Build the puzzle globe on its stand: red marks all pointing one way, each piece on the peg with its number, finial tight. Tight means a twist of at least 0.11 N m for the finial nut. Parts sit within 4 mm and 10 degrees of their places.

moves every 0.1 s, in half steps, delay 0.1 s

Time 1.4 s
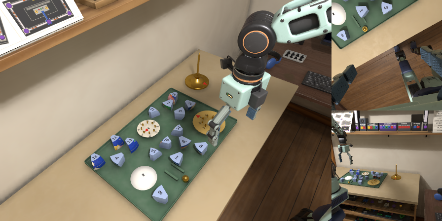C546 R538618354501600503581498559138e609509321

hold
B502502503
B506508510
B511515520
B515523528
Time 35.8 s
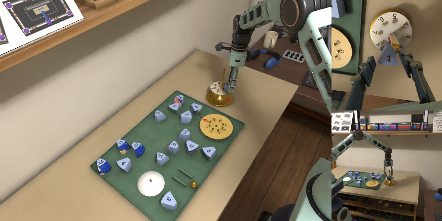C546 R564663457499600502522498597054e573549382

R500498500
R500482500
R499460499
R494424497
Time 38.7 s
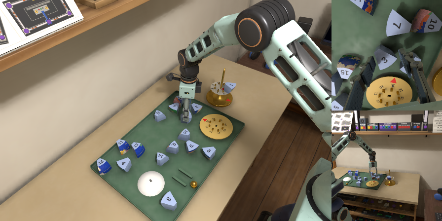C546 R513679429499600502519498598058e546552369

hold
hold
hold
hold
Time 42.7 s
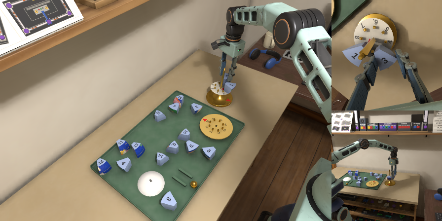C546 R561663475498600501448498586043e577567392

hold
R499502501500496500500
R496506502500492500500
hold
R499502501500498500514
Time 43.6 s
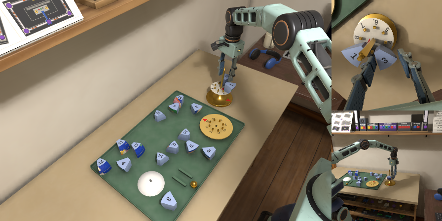C546 R561663475498600501445498583053e577568392

R500484500
R500462497500502500500
R495430479500504500500
R486408457500506500500
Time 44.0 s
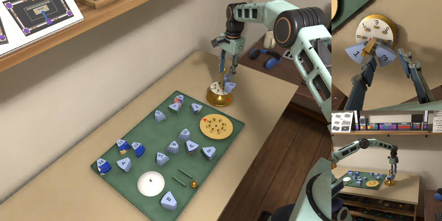C546 R561658474498600501446498584054e577566391

R477402429500508500500
R473416406500512500500
R470442389499516501500
R467468381497516500500
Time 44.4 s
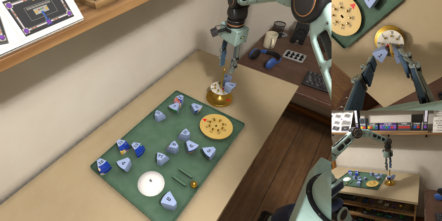C546 R555639458497600503452496588053e576543379

R465488377496516499500
R464500378497518500504e483442421
R462504379497518500500
R464506381497518500500
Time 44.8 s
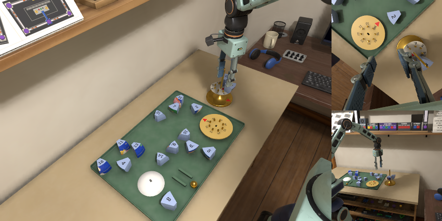C546 R548636432497600503464497593057e574526360

R464512381497516500500
R465522379497516500500
R464540386497516500500
R466558396497516500500
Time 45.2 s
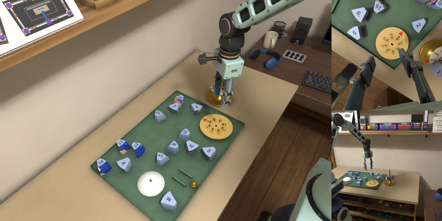C546 R540640406497600503476497597058e573517345

R469574402497514500500
R472582405499512499500
R473588417500510500500
R475590433499510501500
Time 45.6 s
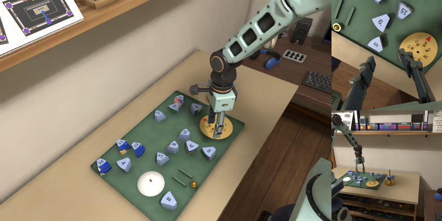C546 R533657385498600502486497599058e567517341

R486570459
R497544483
R500520497
R500506500
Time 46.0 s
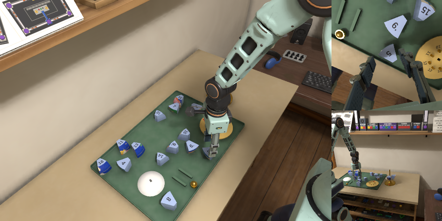C546 R530670378498600502490498599058e558523345

hold
R500500500500500500500
R500502500
R503512500
R503524500
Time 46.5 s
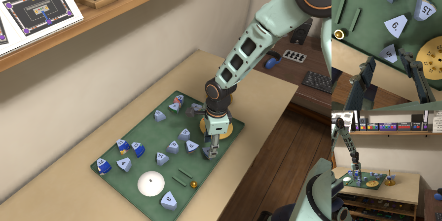C546 R530670378498600502490498599057e558523346

R503536500
R500540500
R500528500
R500514500500502500476
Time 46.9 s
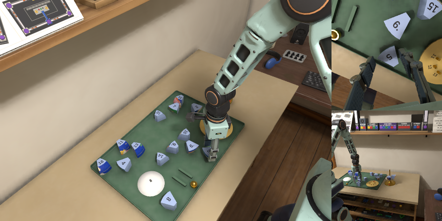C546 R531677378498600502490498599058e554528350

hold
hold
hold
hold
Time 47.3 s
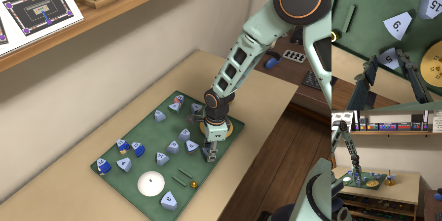C546 R531679378498600502490498600044e553529351

hold
R500496500
R502482504
R503466514500504500500
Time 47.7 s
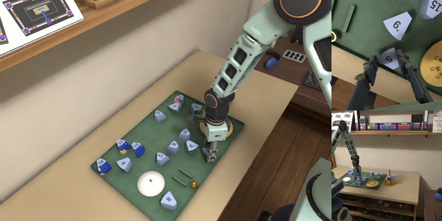C546 R531679378498600502490498600043e554529351

R504448542500516500500
R507438575500526500500
R513436603500534500500
R516438620500540500500
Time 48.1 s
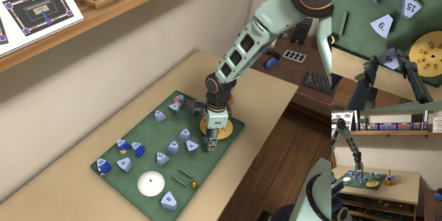C546 R532669387498600502501498600043e559524349

R518438627500542500500
R518438630500542500500e501514528
R518436630503544500500
R515436627503544500500
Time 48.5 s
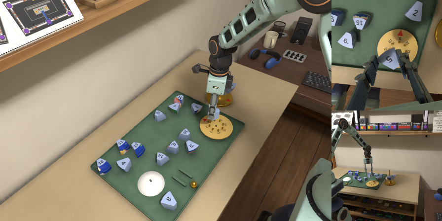C546 R536655414499600501532499595043e562526354

R512436624503542500500
R510434627501542501500
R512434627501542501500
R517440625503542500500
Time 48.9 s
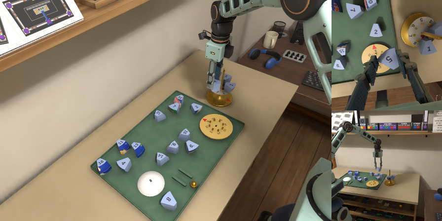C546 R540640441500600502561499580043e561534364

R518466618503540500500
R514500604501536501500
R511546570501524501500
R508582541503512500500
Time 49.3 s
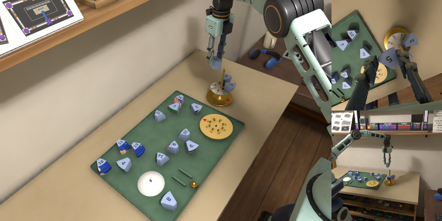C546 R544633466501600502581498558043e563553381

R502598518
R497598506
R499578501
R499552499
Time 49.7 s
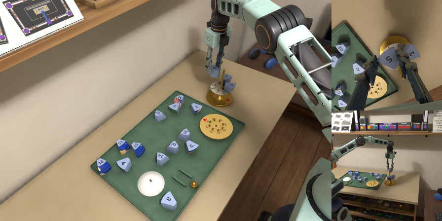C546 R545652472501600502584498554043e563565387

R499522499
hold
hold
hold
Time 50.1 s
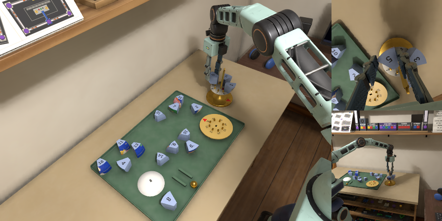C546 R545659471501600503584498554043e562567387

R504504498499502501500
R507508498
R506510500501502501500
R501510501
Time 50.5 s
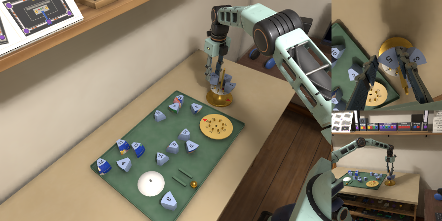C546 R546660471500600503585499553043e563567387

R500512500
R500512500
hold
R500502500
